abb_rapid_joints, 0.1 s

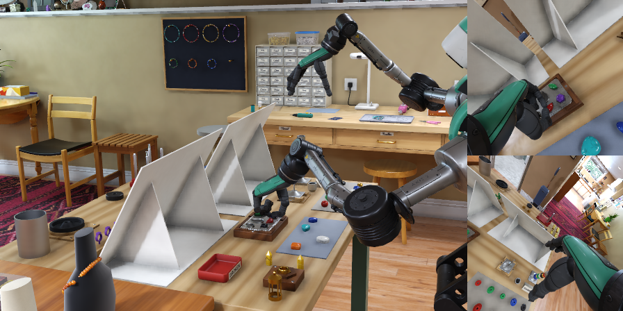R joints 88 54 -43 99 -113 101 -148, 539 -286 327, 0 0 -100, 100 0 0, 96, tips 15 -12 123, 21 106 124, 4 106 125, -13 107 122, -28 104 102. L joints 62 27 -61 97 31 -80 51, 570 43 35, 0 1 -100, -99 11 0, 0, tips 18 -37 106, 19 -53 107, 6 -43 72, -10 -40 64, -21 -39 58. Torso joints 254. Base. Camera 149 1463 583, 33 -91 -24, -94 -34 -3
T_ROB_R: MoveAbsJ [88.4,54.5,-43.5,99.4,-113.4,100.5,-147.8], vmax, fine, tool0;
T_ROB_R: g_MoveTo 96.0;
T_ROB_R: Set_thumb [15.0,-12.0,123.1];
T_ROB_R: Set_index [21.1,105.6,124.2];
T_ROB_R: Set_middle [4.0,106.2,125.3];
T_ROB_R: Set_ring [-12.5,106.7,121.6];
T_ROB_R: Set_little [-28.1,104.4,102.2];
T_ROB_L: MoveAbsJ [61.5,27.2,-61.1,96.6,31.2,-79.7,51.1], vmax, fine, tool0;
T_ROB_L: g_MoveTo 0.0;
T_ROB_L: Set_thumb [18.1,-37.3,105.7];
T_ROB_L: Set_index [19.4,-53.0,107.3];
T_ROB_L: Set_middle [6.0,-43.1,72.3];
T_ROB_L: Set_ring [-10.0,-40.2,64.1];
T_ROB_L: Set_little [-20.9,-39.2,58.0];
Set_torso [254.3];
Set_base [0.0,0.0,0.0];

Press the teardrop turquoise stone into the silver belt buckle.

T_ROB_R: Set_thumb [14.9,-11.9,123.1];
T_ROB_L: MoveAbsJ [61.4,27.4,-61.0,97.6,30.9,-80.3,51.8], vmax, fine, tool0;
T_ROB_L: g_MoveTo 2.9;
T_ROB_L: Set_thumb [17.6,-31.4,106.1];
T_ROB_L: Set_index [17.4,-62.3,107.7];
T_ROB_L: Set_middle [6.0,-43.4,74.4];
T_ROB_L: Set_ring [-10.0,-40.4,65.8];
T_ROB_L: Set_little [-20.6,-39.5,59.7];
